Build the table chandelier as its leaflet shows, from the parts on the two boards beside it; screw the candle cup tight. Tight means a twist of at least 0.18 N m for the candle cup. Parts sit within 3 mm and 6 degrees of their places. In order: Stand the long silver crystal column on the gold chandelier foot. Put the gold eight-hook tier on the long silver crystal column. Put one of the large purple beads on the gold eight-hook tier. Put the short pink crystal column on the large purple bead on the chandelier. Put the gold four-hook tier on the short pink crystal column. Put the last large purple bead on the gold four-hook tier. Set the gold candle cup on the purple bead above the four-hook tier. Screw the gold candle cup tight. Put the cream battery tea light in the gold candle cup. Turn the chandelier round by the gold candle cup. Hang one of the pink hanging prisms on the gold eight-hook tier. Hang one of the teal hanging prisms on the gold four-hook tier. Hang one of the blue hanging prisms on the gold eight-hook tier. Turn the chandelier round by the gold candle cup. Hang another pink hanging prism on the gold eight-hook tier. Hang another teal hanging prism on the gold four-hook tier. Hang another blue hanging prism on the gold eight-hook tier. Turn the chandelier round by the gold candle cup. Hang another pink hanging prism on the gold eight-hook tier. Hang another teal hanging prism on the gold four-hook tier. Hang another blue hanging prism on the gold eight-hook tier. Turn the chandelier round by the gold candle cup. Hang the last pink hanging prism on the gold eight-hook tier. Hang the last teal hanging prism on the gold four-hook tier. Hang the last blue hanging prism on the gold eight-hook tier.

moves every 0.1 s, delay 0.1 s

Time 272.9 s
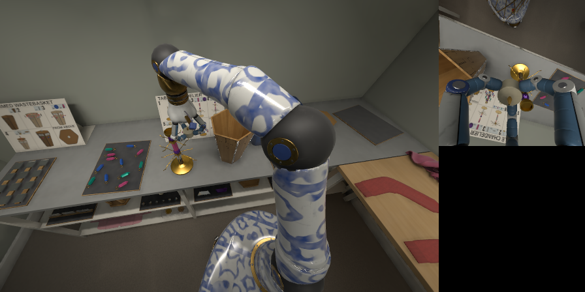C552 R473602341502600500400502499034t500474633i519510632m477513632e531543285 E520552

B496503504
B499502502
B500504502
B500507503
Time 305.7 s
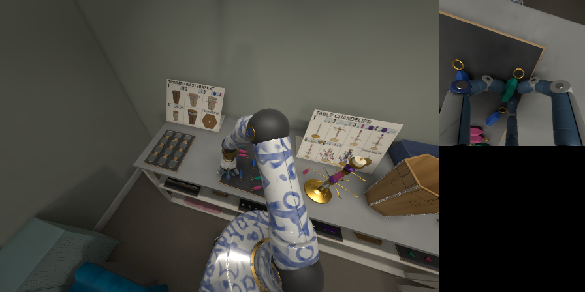C552 R514693352500600499415501553024t500478632i516509632m483510632e531563310 E520552

R537471498488485493500i501499500e516492497
R549474498484481491500t500502499i500498500m501498500e517498502
R552476498483479490500
R552476497483478490500
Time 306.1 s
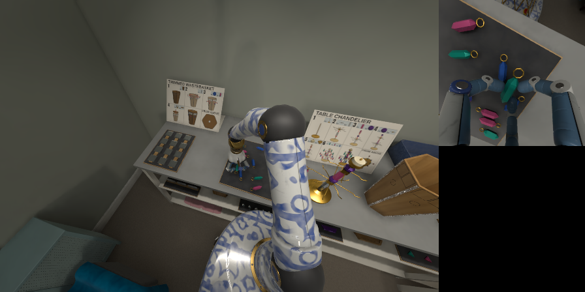C552 R529681351511598486407515533024t500478632i516509632m483510632e537559308 E520552

R553476497483478489500
R553477497482479490500
R552477497481480491500
R553476498480481492500
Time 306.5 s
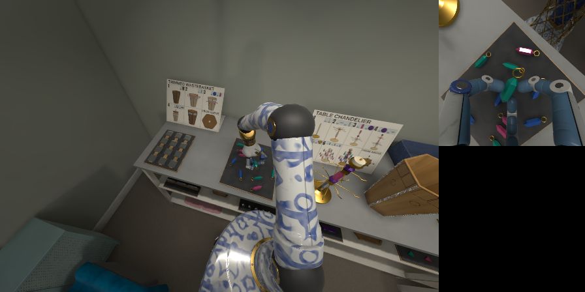C552 R552670350531590469405532497024t500478632i516509632m483510632e542560310 E520552

R554476497478482493500
R553477497477483494500
R552477497476485495500
R553477497475485496500
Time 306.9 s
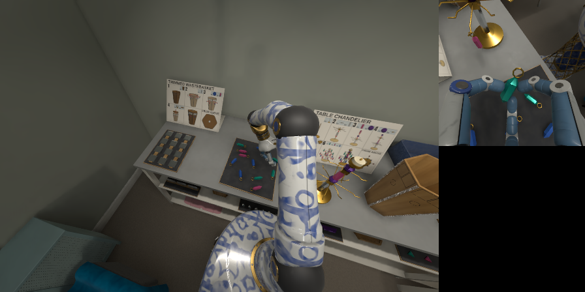C552 R575660348549574455414533462024t500478632i516509632m483510632e548563313 E520552

R554477497474485496500
R553478496474486496500
R552480494475486496500
R546486491479488496500
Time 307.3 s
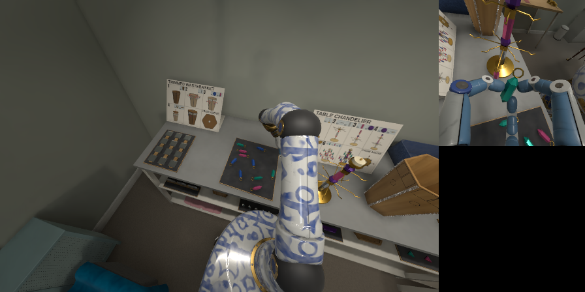C552 R598649347563552443426517435024t500478632i516509632m483510632e554569317 E520552

R537494487485491497500
R525499487490495498500
R514501491495497499500
R506502496
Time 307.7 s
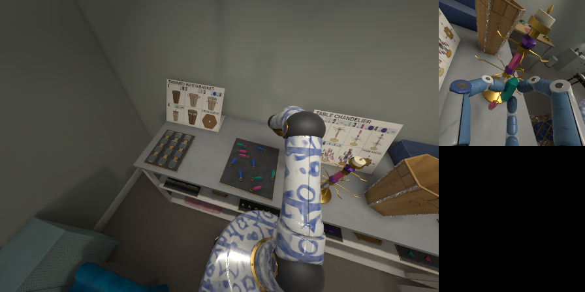C552 R615645342572536441436503423024t500478632i516509632m483510632e557571318 E520552

hold
hold
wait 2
R501499500499500500500
hold
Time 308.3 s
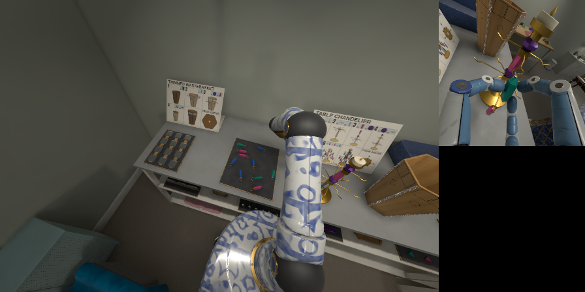C552 R616645341573535442437502422024t500478632i516509632m483510632e558571317 E520552

hold
hold
R501500498500501498500
R502501496500502495500
R505501493499503491500
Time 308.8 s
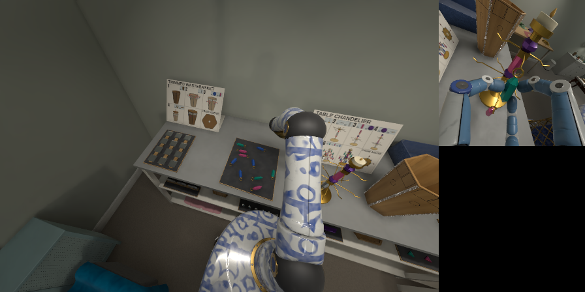C552 R617645341573533441437502423024t500478632i516509632m483510632e558572318 E520552

R508502490497504488500
R509504490495503488500
R508505492493501490500
R508505492492500490500
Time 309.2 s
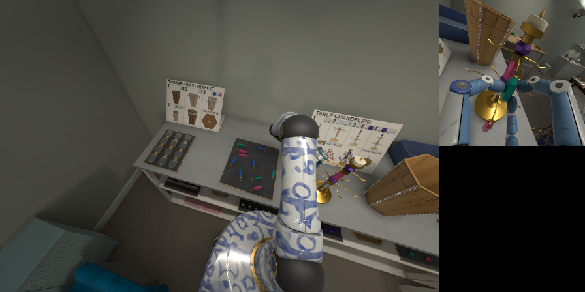C552 R620646337575519436434509426024t500478632i516509632m483510632e557577321 E520552

R508506492492500491500
R507506494493500493500
R505506496496500496500
R502504497498500498500
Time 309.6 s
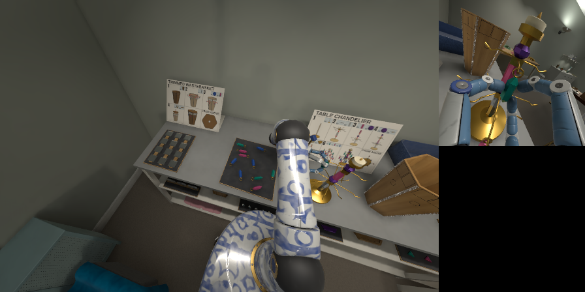C552 R623648334576502435435509425024t500478632i516509632m483510632e557585325 E520552

R501502499
hold
hold
R500500499
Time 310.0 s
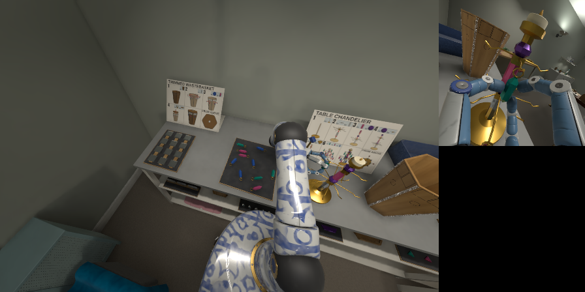C552 R624649334576500435435509425024t500478632i516509632m483510632e557587326 E520552

hold
R500500500
hold
hold
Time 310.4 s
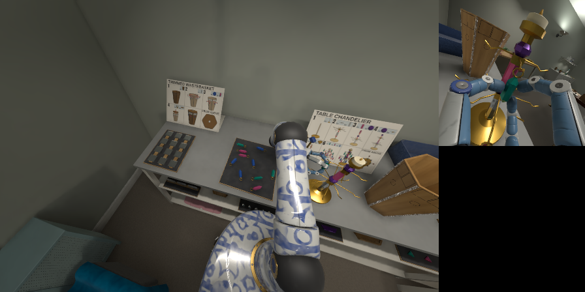C552 R624649333576500435435509424024t500478632i516509632m483510632e557587325 E520552

hold
Rt500501500i500499500m500499500
Rt500499500i501500500m499500500
Rt500498500i501501500m499501500
Rt500498500i502501500m498501500
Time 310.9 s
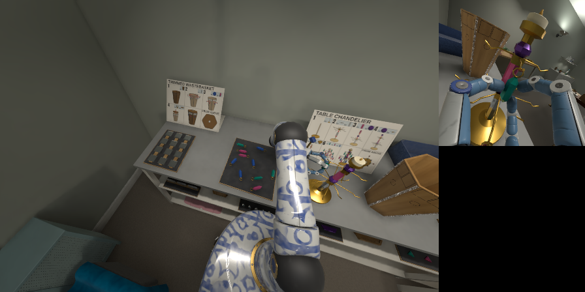C552 R624649333576500435435509424025t500477633i517509632m482510633e557587325 E520552

Rt500497500i503502500m497502500
Rt500495500i507504500m494503500
R500500500501500499500t500494500i508505500m493504500
hold
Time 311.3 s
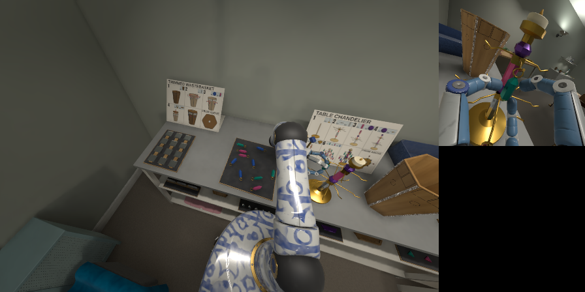C552 R624649333576500435435509425035t500473633i521512632m478513632e557587325 E520552

R500500500500500500500
hold
hold
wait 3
R496499503
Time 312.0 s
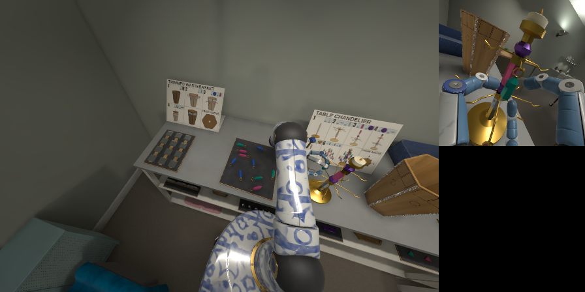C552 R624649333576500435435510425044t500470633i526515632m474515633e557588326 E520552

R491499508
R480495516
R469493522503501501500i499500500m501499500
R457502518514503506500t500499500i498499499m502499499
